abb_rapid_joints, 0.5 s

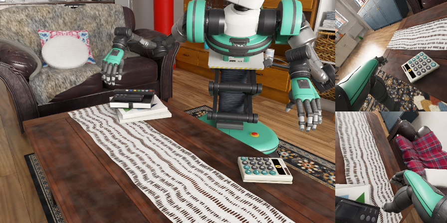R joints -18 37 68 126 68 -75 -13, 391 -538 644, -1 -11 -99, 100 -7 -1, 65, tips 15 7 124, 21 87 126, 4 87 125, -12 88 122, -27 90 109. L joints 60 31 -30 113 19 -91 42, 643 170 614, 2 0 -100, -99 -11 -2, 96, tips 15 30 112, 21 -123 113, 4 -123 114, -12 -124 110, -29 -119 91. Torso joints 7. Camera 1517 -83 990, -90 -17 -39, -19 98 -1
T_ROB_R: MoveAbsJ [-18.3,37.2,67.8,126.2,68.0,-75.1,-12.8], vmax, fine, tool0;
T_ROB_R: g_MoveTo 65.1;
T_ROB_R: Set_thumb [15.0,6.8,124.4];
T_ROB_R: Set_index [20.8,86.8,125.5];
T_ROB_R: Set_middle [3.7,87.1,125.1];
T_ROB_R: Set_ring [-12.3,87.9,121.7];
T_ROB_R: Set_little [-27.3,89.8,109.0];
T_ROB_L: MoveAbsJ [60.2,31.2,-29.8,113.3,19.0,-91.5,41.8], vmax, fine, tool0;
T_ROB_L: g_MoveTo 96.0;
T_ROB_L: Set_thumb [14.7,30.1,112.3];
T_ROB_L: Set_index [20.8,-122.9,113.1];
T_ROB_L: Set_middle [3.9,-123.3,114.4];
T_ROB_L: Set_ring [-12.2,-123.8,110.2];
T_ROB_L: Set_little [-28.6,-118.6,90.8];
Set_torso [7.3];

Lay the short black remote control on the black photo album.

T_ROB_R: MoveAbsJ [-16.2,41.6,66.9,122.1,68.6,-75.6,-10.3], vmax, fine, tool0;
T_ROB_R: Set_thumb [15.1,6.2,124.5];
T_ROB_R: Set_index [20.7,86.7,125.6];
T_ROB_R: Set_middle [3.7,86.9,125.1];
T_ROB_R: Set_ring [-12.9,87.9,121.8];
T_ROB_R: Set_little [-27.7,90.8,108.8];
T_ROB_L: Set_index [20.7,-122.8,113.5];
T_ROB_L: Set_middle [3.9,-123.3,114.3];
T_ROB_L: Set_ring [-12.1,-123.9,110.2];
T_ROB_L: Set_little [-28.9,-119.4,89.9];
